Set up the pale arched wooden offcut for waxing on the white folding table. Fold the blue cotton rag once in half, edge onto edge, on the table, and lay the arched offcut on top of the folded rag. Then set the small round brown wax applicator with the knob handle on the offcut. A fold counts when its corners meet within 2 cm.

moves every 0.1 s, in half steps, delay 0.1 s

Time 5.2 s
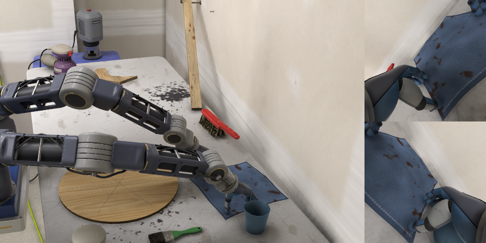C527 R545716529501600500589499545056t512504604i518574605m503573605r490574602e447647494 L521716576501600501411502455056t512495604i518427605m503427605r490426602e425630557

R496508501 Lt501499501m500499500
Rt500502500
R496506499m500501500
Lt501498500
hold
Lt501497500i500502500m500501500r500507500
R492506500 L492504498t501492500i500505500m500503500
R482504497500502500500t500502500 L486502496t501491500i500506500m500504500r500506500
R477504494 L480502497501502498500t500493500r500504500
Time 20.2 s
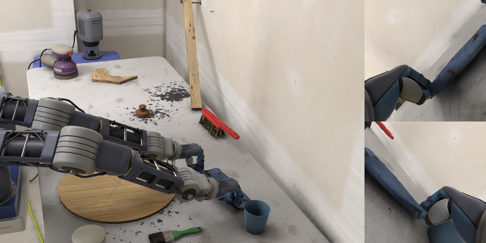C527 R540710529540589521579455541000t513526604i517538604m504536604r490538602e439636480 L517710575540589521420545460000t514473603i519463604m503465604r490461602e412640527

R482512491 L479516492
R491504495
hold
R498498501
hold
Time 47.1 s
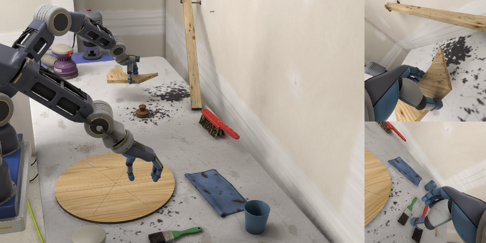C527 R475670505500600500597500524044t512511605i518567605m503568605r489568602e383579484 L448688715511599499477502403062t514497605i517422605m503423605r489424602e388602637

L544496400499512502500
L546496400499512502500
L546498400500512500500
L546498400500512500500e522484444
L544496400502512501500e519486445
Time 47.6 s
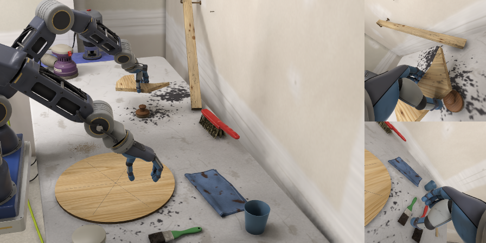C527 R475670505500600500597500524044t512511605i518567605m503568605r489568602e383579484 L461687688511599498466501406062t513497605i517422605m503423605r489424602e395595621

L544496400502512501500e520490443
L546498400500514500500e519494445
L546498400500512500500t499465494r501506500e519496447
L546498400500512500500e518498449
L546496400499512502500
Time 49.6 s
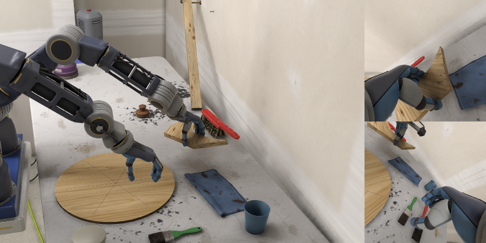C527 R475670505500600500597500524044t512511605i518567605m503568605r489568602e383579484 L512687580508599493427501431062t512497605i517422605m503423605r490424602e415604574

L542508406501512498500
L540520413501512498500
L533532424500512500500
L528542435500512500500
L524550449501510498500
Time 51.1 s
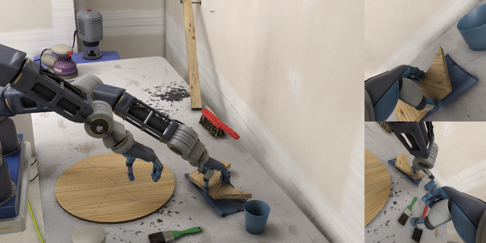C527 R475670505500600500597500524044t512511605i518567605m503568605r489568602e383579484 L529708544507599491415501448062t512497605i517422605m503423605r489424602e428636560

L498522501
L498524499
L498520499
L498516501
L498510501
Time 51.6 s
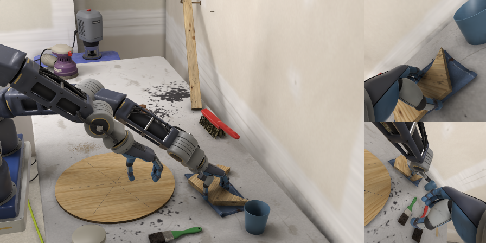C527 R475670505500600500597500524044t512511605i518567605m503568605r489568602e383579484 L529714544507599492415501448062t512497605i517423605m503423605r489424602e429639559

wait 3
Lt500482499i500510500m500505500r500503500
Lt501500500i500501500m500501500r500501500
Lt500502500i500498500m500498500r500498500
Lt500503500i500496500m500495500r500495500
Lt500508500i500494501m500491500r500491500
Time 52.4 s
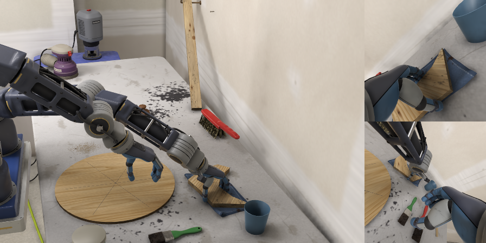C527 R475671505500600500597500524044t512511605i518567605m503568605r489568602e383579484 L529715544507599492415502448065t513500604i517422605m503422605r489424602e429640559

Lt500507500i500495500m500495500r500494500
Lt500503500i500499500
Lm500501500
Lt500498500
hold
hold
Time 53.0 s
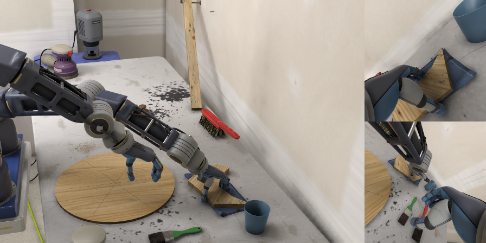C527 R475670505500600500597500524044t512511605i518567605m503568605r489568602e383579484 L529715544507599492415501447076t513505604i518417605m503416605r489416602e429640559

hold
L498488499
L498468501
L495446509
L487430524
L479422540502500501500e481422530
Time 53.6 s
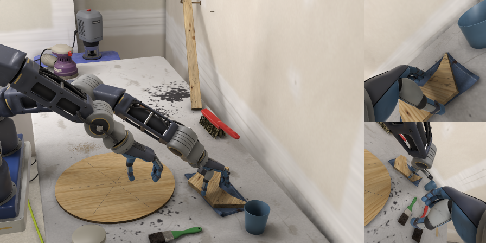C527 R475671505500600500597500524044t512511605i518567605m503568605r489568602e383579484 L528707546507599492415502448076t513505604i518417605m503416605r489416602e428636560

L472422557e477416539
L466432572502498501500e472418542
L459448582
L456466587501500502500
L454484593501500502500
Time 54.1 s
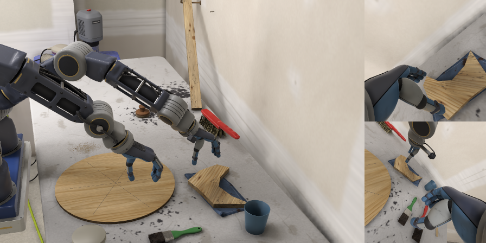C527 R475671505500600500597500524044t512511605i518567605m503568605r489568602e383579484 L520690564507600493415502447076t513505604i518417605m503416605r489416602e421614569

L452494595501498502500
L451496597
L453498595502500501500
L453498595
L452498595501498502500
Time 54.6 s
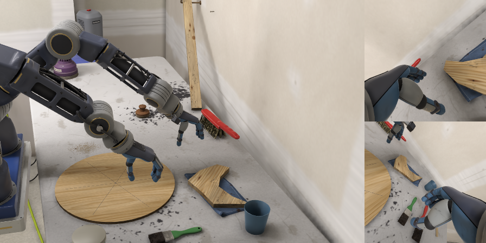C527 R475670505500600500597500525044t512511605i518567605m503568605r489568602e383579484 L507689589506600495415502447076t513505604i518417605m503416605r489416602e413601580

L453498597
L453498595502498501500
L452498593
L452498593502500501500
L453498597501500502500
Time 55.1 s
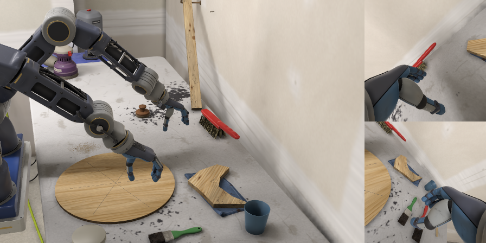C527 R475670505500600500597500524044t512511605i518567605m503568605r489568602e383579484 L495689615505600496416502446076t513505604i518417605m503416605r489416602e406595591

L453498595501498502500
L453498595502498501500
L452498593502500501500
L452498595502500501500
L453498595
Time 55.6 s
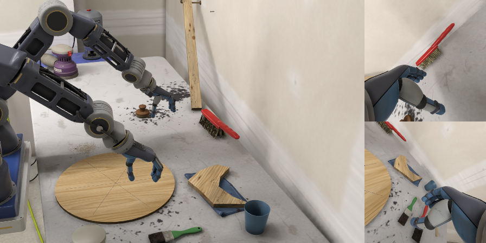C527 R475670505500600500597500524044t512511605i518567605m503568605r489568602e383579484 L482689641504600498416502445076t513505604i518417605m503416605r489416602e399592606

L454498593501498502500
L452498595e458508578
L452498595e454512579
L454502593502500501500e457516573
L457510588e463522567
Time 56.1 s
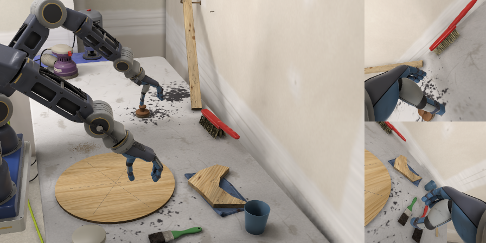C527 R475670505500600500597500525044t512511605i518567605m503568605r489568602e383579484 L470689666502600499417501444076t513505604i518417605m503416605r489416602e389593625

L460522580502498501500e472526559
L465534569
L473536555
L479534538502500501500
L486524521
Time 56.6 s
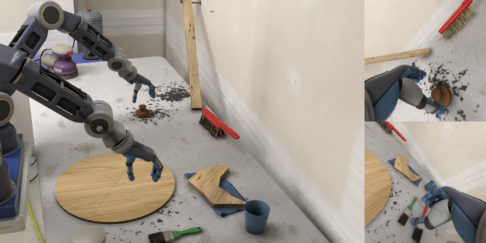C527 R475670505500600500597500525044t512511605i518567605m503568605r489568602e383579484 L461697685502600500417502444076t513505604i518417605m503416605r489416602e382600640

hold
L497500503
hold
hold
L501512498t500487500i500511500m500512500r500512500
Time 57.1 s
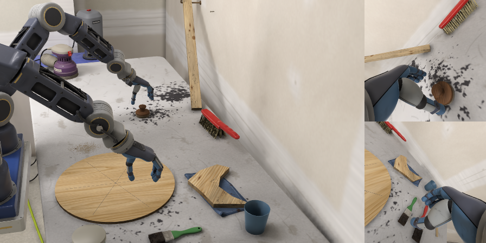C527 R475670505500600500597500525044t512511605i518567605m503568605r489568602e383579484 L460699687501600501417502444076t513505604i518417605m503416605r489416602e382602642

L500524500i500512500
L498530499t500489500i500511500m500511500r500511500
L498530499t500496500i500501500m500502500
L498530499t500485499i500507500m500506500
L498524499t500495500i500502500m500501500
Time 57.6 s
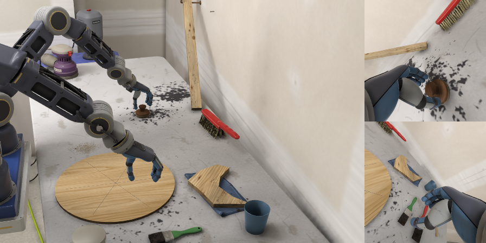C527 R475670505500600500597500524044t512511605i518567605m503568605r489568602e383579484 L460707687501600501417502444051t513492605i517428606m503428605r489429602e386604641

L498512499t501487498i500508499m500505499
Lt500507500i500498500m500499500
hold
hold
Lt500496500i500505500m500505500r500505500
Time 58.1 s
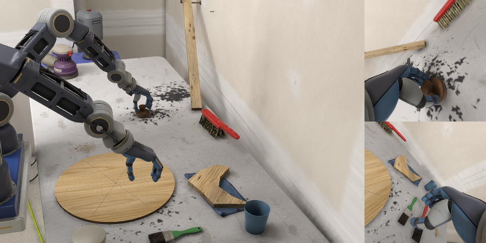C527 R475670505500600500597500524044t512511605i518567605m503568605r489568602e383579484 L460709687501600501417502444046t513489604i518431606m503431605r489429602e389606641

Lt500495500i500504500m500505500
L500500500t500495500i500505500m500505500r500505500
Lt500496500i500506500m500505500r500505500
L498498499t500496500m500505500r500505500
Li500506500m500505500r500505500
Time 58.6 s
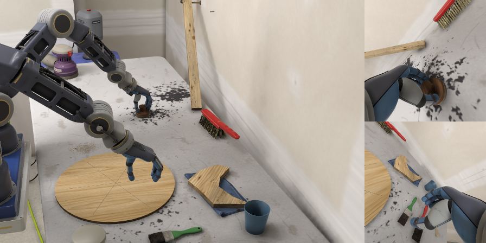C527 R475670505500600500597500524044t512511605i518567605m503568605r489568602e383579484 L460710687501600501417502444034t513484604i517438606m503437605r489436602e389606641

Lt500496500i500506500m500505500r500505500
Lt500496500i500506500m500505500r500505500
Lt500496500i500507500m500505500r500505500
Lt500496500i500507500m500505500r500505500
Lt500499500i500503499m500501500r500507500
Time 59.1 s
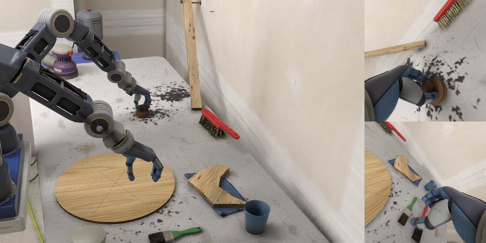C527 R475670505500600500597500524044t512511605i518567605m503568605r489568602e383579484 L460710687501600501417502444023t513480605i518445606m503444605r489444602e389606641

Lt500492498i500505498m500501499r500506500
Lt501485496i500507497m500502499
Lt501481494i500510496m500504498
Lt502483495
Lt502483495i499512496m500506498r500502500
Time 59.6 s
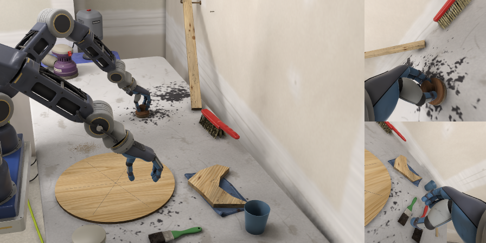C527 R475670505500600500597500524044t512511605i518567605m503568605r489568602e383579484 L460710687501600501417502444020t513478604i518446605m503444605r489450602e389606641

Lt502484496
hold
hold
hold
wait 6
L498494499
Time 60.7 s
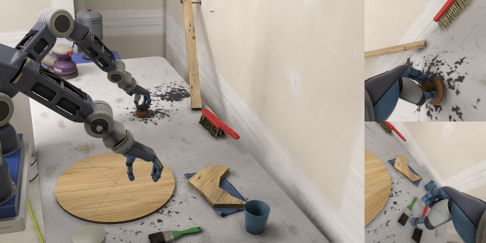C527 R475670505500600500597500524044t512511605i518567605m503568605r489568602e383579484 L460710687501600501417502444020t513478604i518447605m503445605r489452602e389606641

L501476498
L502452492
L511432476
L520420456
L527418437
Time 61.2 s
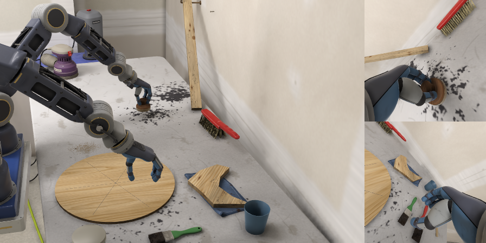C527 R475670505500600500597500524044t512511605i518567605m503568605r489568602e383579484 L462699684502600501417502444020t513478604i518447605m503445605r489452602e385602639

L532426428500502500500
L539446417
L544468408e524478442
L547484403e533486440
L545492402500502500500e540490436
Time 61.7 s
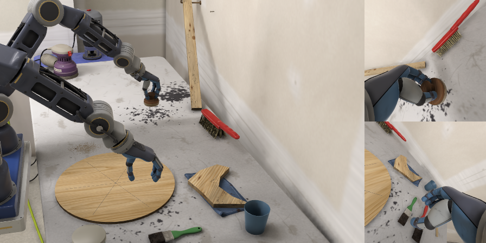C527 R475671505500600500597500524044t512511605i518567605m503568605r489568602e383579484 L472685662501600501417502444020t513478604i518447605m503445605r489452602e386592625

L546496400e541494434
L548498401
L548498401500502500500
L546498400
L545498402
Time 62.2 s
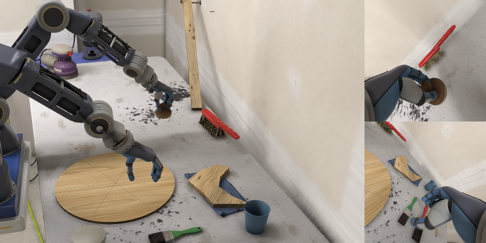C527 R475670505500600500597500524044t512511605i518567605m503568605r489568602e383579484 L485684635501600501416502446020t513478604i518447605m503445605r489452602e397590608

L547498403
L548498401500502500500
L548498401
L546498400
L545498402501502498500e531526463
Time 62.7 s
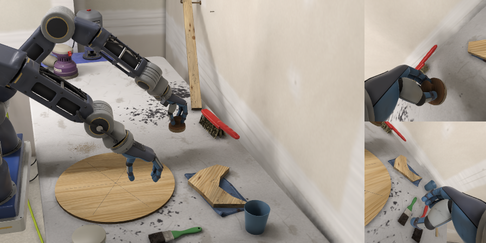C527 R475670505500600500597500524044t512511605i518567605m503568605r489568602e383579484 L499684609501600501416501447020t513478604i518447605m503445605r489452602e405594594

L547496403
L547498403500502500500
L546502400
L544506408
L540518415
